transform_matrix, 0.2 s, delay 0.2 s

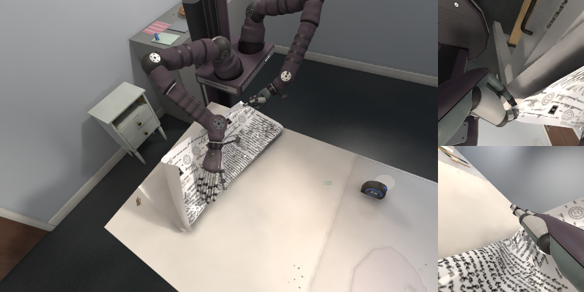R 351 -721 919, 12 -29 -95, 35 -88 31, 30, tips 62 118 83, 27 160 110, 4 167 122, -18 160 113, -41 136 96. L 250 -291 936, -56 -82 12, 21 0 98, 0, tips 12 -34 140, 16 -42 141, 7 -38 65, -9 -36 58, -23 -35 52. Camera 664 -994 1754, -40 42 -81, 83 54 -13
right matrix: 0.929 0.351 0.115 0.351 0.370 -0.883 -0.288 -0.721 0.001 0.310 -0.951 0.919; gripper: 0.030; thumb: 0.062 0.118 0.083; index: 0.027 0.160 0.110; middle: 0.004 0.167 0.122; ring: -0.018 0.160 0.113; little: -0.041 0.136 0.096
left matrix: 0.798 0.215 -0.563 0.250 -0.575 -0.003 -0.818 -0.291 -0.178 0.977 0.121 0.936; gripper: 0.000; thumb: 0.012 -0.034 0.140; index: 0.016 -0.042 0.141; middle: 0.007 -0.038 0.065; ring: -0.009 -0.036 0.058; little: -0.023 -0.035 0.052

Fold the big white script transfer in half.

right matrix: 0.937 0.333 0.108 0.349 0.350 -0.891 -0.290 -0.732 0.000 0.309 -0.951 0.886; thumb: 0.061 0.118 0.083; index: 0.028 0.159 0.110; middle: 0.004 0.170 0.116; ring: -0.018 0.162 0.110
left matrix: 0.799 0.215 -0.562 0.250 -0.575 -0.004 -0.818 -0.291 -0.178 0.977 0.120 0.936; thumb: 0.015 -0.044 0.137; index: 0.017 -0.033 0.137; little: -0.023 -0.035 0.053
